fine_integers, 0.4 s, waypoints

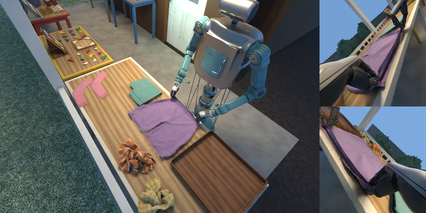R 314 -166 835, 24 8 -97, 91 33 25, 0, tips 15 39 125, 22 50 126, 3 47 126. L 314 165 834, 21 -14 -97, -79 55 -25, 0, tips 15 -46 122, 21 -55 127, 2 -53 124. Base. Camera 1094 578 1970, -41 -49 -77, -80 60 4
31389,-16556,83491,17095,24365,3109,0,1535,3913,12484,2163,4988,12554,289,4739,12560,31369,16475,83416,-13915,26607,-3416,0,1453,-4554,12218,2101,-5532,12654,215,-5275,12448,0,0,0

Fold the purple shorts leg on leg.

31237,-16709,83160,17103,24373,3082,0,2021,7887,10305,1763,2283,11083,594,3389,11730,31371,16571,83055,-13933,26605,-3368,0,2051,-7522,10416,1911,-2760,11196,480,-4186,11831,-20,-29,1
